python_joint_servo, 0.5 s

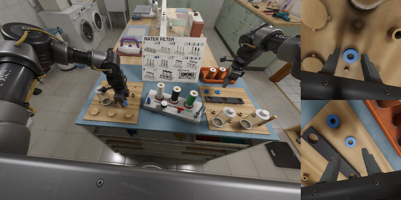R joints 101 28 -126 49 -71 27 -133, 655 -422 981, 0 0 -100, 91 -42 0, 46. L joints 98 25 -119 103 -63 1 -104, 506 205 906, 0 0 -100, 100 -1 0, 46. Torso joints 780. Camera 124 6 1467, 59 5 -80, 9 -100 0
right.servo_j([1.754, 0.492, -2.201, 0.856, -1.246, 0.471, -2.314])
right.gripper.move(0.046)
left.servo_j([1.702, 0.443, -2.082, 1.799, -1.102, 0.013, -1.822])
left.gripper.move(0.046)
torso.move(0.780)

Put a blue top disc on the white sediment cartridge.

left.servo_j([1.692, 0.439, -2.084, 1.794, -1.097, 0.004, -1.825])
